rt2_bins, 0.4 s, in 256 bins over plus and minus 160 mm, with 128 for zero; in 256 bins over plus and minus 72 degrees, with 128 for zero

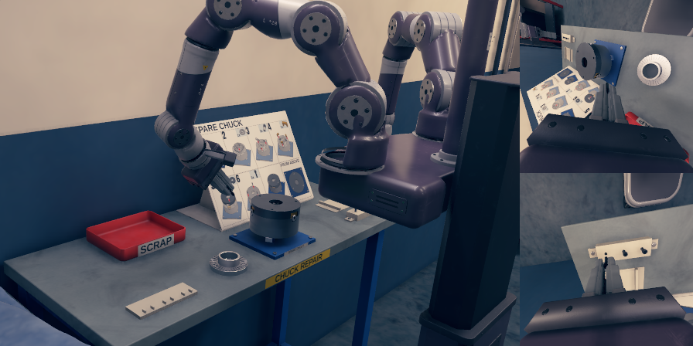R 337 -386 80, 0 0 -100, -6 100 0, 8. L 374 207 191, 2 -70 -71, -2 71 -70, 4. Base. Camera -486 1050 616, 64 -71 -30, -73 -68 7

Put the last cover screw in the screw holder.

0 128 127 118 128 128 126 254 128 128 128 128 128 128 255 128 128 128
